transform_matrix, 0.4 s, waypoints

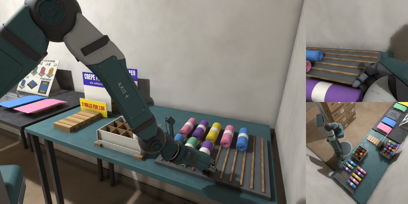R 28 -615 26, 49 -53 -69, -80 -60 -10, 45, tips 15 17 124, 21 77 125, 4 77 126. Base. Camera -407 -233 432, 85 -41 -32, -43 -90 0
matrix: 0.359 -0.795 0.489 0.028 -0.602 -0.597 -0.530 -0.615 0.714 -0.104 -0.693 0.026; gripper: 0.045; thumb: 0.015 0.017 0.124; index: 0.021 0.077 0.125; middle: 0.004 0.077 0.126
base: 0.000 0.000 0.000

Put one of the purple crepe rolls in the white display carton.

matrix: 0.359 -0.793 0.492 0.027 -0.600 -0.600 -0.529 -0.615 0.715 -0.105 -0.691 0.025; gripper: 0.035; thumb: 0.015 0.022 0.124; index: 0.021 0.072 0.125; middle: 0.004 0.071 0.126
